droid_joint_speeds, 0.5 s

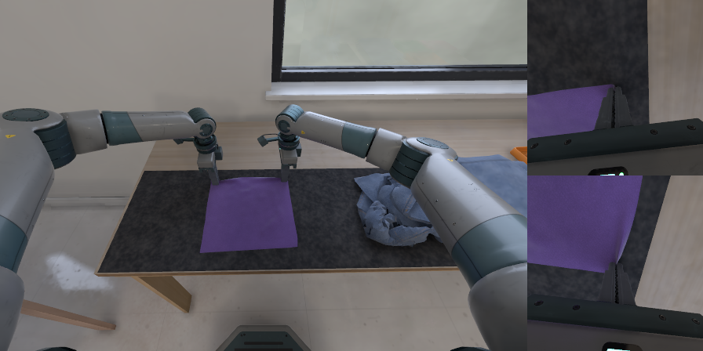R joints 70 18 -83 76 -108 87 -36, 673 -78 16, 0 0 -100, 100 5 0, 2. L joints 82 30 -104 85 85 -72 -31, 658 181 15, 0 0 -100, 100 4 0, 2. Torso joints 727. Base. Head 0 49. Camera 132 1 649, 66 0 -75, 0 -100 0

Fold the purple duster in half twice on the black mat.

[0.10, 0.14, 0.04, 0.46, 0.01, 0.14, 0.29, 1.00, 0.18, 0.14, 0.00, 0.44, -0.05, -0.07, 0.29, 1.00, 0.001, 0.000, 0.000, 0.000, 0.00, 0.00]
